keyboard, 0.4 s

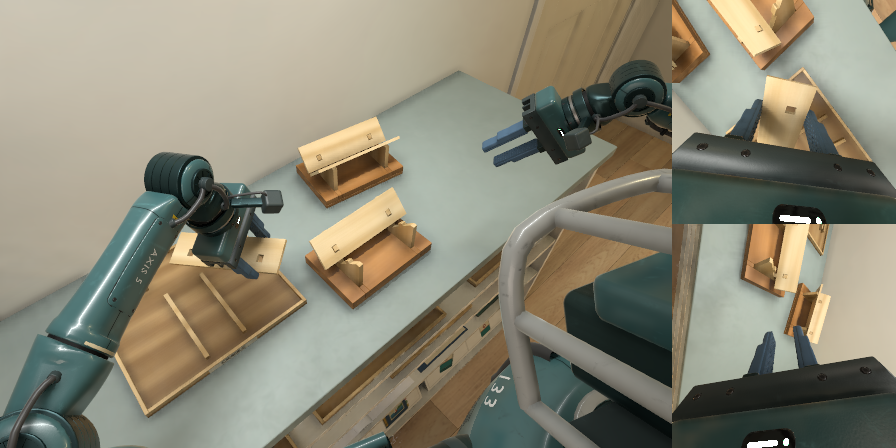R 254 482 574, -72 67 19, -65 -74 17, 26. L -144 542 415, 24 95 20, -21 25 -95, 57. Base. Camera 672, -2 75 66, 100 3 0

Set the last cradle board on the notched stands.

R> a14 r2 s11 q1 j1 L> d26 r8 s11 i5 e15 l2 x10
